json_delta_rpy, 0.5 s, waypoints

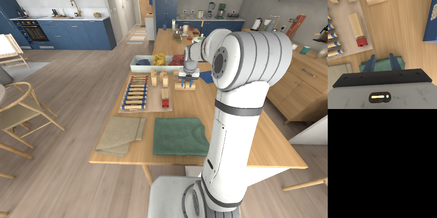R 638 42 1118, 27 -3 -96, -8 -100 0, 40. Base. Head 3 46. Camera 4 154 1542, 70 3 -72, 5 -100 0

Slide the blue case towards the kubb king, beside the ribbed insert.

{"arm": {"position": {"x": 79.6, "y": -181.9, "z": -65.4}, "rotation": {"roll": -0.7, "pitch": -2.3, "yaw": -6.0}}, "base": {"forward": 0.2, "left": 0.0, "turn_left": 0.0}, "head": {"pan": -0.1, "tilt": 0.0}}
